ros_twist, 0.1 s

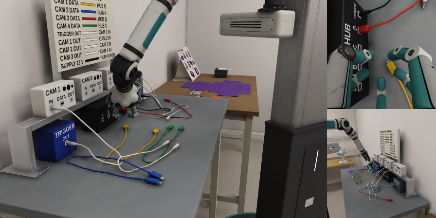R 292 560 82, 62 -21 -76, -72 24 -66, 48, tips 0 -32 146, 30 -10 146, 19 26 146, -19 25 146, -31 -10 145. Base. Camera -718 922 401, 85 -45 -29, -47 -88 0

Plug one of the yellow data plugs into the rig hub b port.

twist: {linear: {x: 0.008, y: 0.004, z: -0.033}, angular: {x: 0.00, y: 0.00, z: 0.00}}
gripper: {position: 0.052}
thumb: {thumb_x: 0.000, thumb_y: 0.000, thumb_z: 0.000}
index: {index_x: 0.000, index_y: 0.000, index_z: 0.000}
middle: {middle_x: 0.000, middle_y: 0.000, middle_z: 0.000}
ring: {ring_x: 0.000, ring_y: 0.000, ring_z: 0.000}
little: {little_x: 0.000, little_y: 0.000, little_z: 0.000}
cmd_vel: {linear: {x: 0.000, y: 0.000}, angular: {z: 0.00}}
